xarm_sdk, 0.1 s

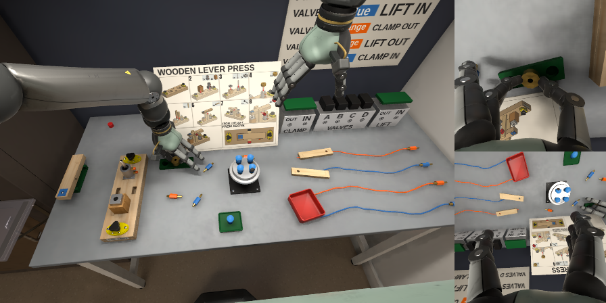R 535 -233 341, 0 0 -100, 0 100 0, 126, tips 0 -75 145, 23 74 147, 0 74 147, -23 74 147. L 605 133 30, -3 -8 -100, 36 93 -8, 24, tips 0 22 143, 23 -91 139, 0 -20 145, -23 -91 138. Base. Camera 130 -7 661, 61 -6 -79, -9 -100 0
right.set_servo_cartesian([534.9, -233.3, 340.8, 180.0, -0.1, 180.0])
right.set_gripper_position(850)
right.move_thumb(0.0, -75.3, 145.1)
right.move_index(23.0, 73.6, 146.7)
right.move_middle(0.0, 73.6, 146.7)
right.move_ring(-23.0, 73.6, 146.7)
left.set_servo_cartesian([604.6, 133.1, 30.3, -175.3, 0.1, 159.1])
left.set_gripper_position(160)
left.move_thumb(0.0, 21.8, 143.4)
left.move_index(23.0, -90.8, 138.7)
left.move_middle(0.0, -19.7, 145.2)
left.move_ring(-23.0, -91.2, 138.2)
base.move(0.0, 0.0, 0.0)

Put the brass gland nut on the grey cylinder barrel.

right.set_servo_cartesian([535.2, -233.5, 340.8, 180.0, -0.1, 180.0])
left.set_servo_cartesian([603.5, 132.9, 44.2, -175.0, 0.0, 159.2])
left.set_gripper_position(62)
left.move_thumb(0.0, -1.5, 133.9)
left.move_index(23.0, -87.6, 140.4)
left.move_middle(0.0, 15.9, 126.7)
left.move_ring(-23.0, -84.1, 142.2)
